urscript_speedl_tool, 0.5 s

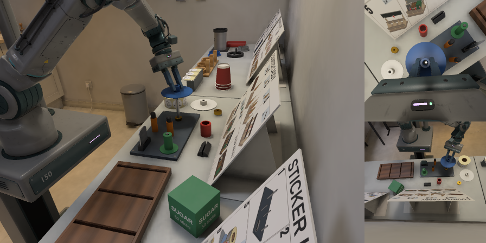R -42 327 860, 31 89 -34, -74 0 -67, 24. Camera 1235, -3 48 88, 100 6 0

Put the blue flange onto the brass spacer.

speedl(in_tool([-0.006, 0.002, 0.010, 0.00, -0.01, 0.00]), a=5)
rq_move(222)
